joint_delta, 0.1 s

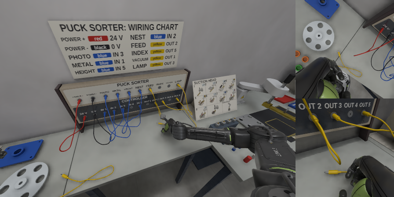R joints 51 59 -81 111 13 -63 132, 517 -266 26, 39 35 -85, 66 -75 0, 15, tips 17 26 106, 17 68 108, 7 44 74, -10 41 66, -21 39 60. L joints 62 90 -37 117 119 -89 105, 349 297 328, -5 -87 -49, -37 -44 82, 14, tips 17 -26 107, 17 -67 107, 6 -44 74, -10 -40 66, -21 -39 60. Torso joints 475. Base. Head -17 36. Camera 106 -25 609, 77 -24 -59, -29 -96 0

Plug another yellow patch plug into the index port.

R501493501487502505496499t500500500i500499499m500500500r500500500l500500500 L500500500500500500500499t500500500i500500500m500500500l500500500 B500500500
